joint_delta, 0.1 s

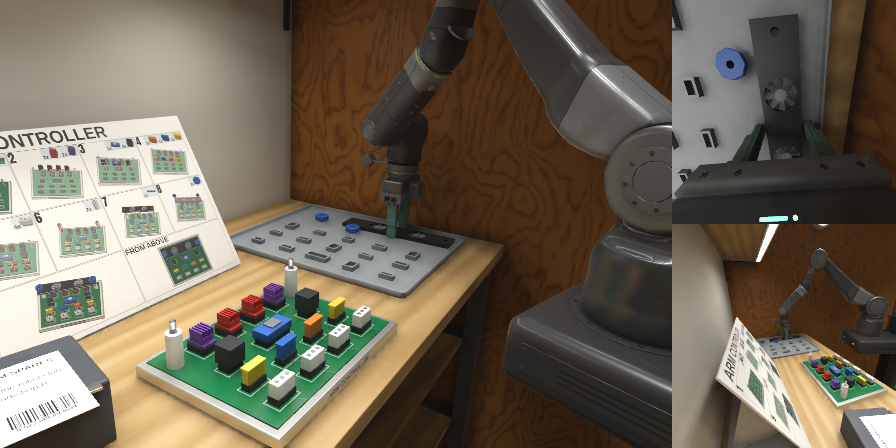R joints 8 59 76 0 45 -30, 612 -142 17, 0 0 -100, 37 -93 0, 58. Torso joints 486. Base. Camera -105 638 375, 73 -61 -32, -63 -78 4

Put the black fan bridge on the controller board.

R500501498501502499452 B500500500
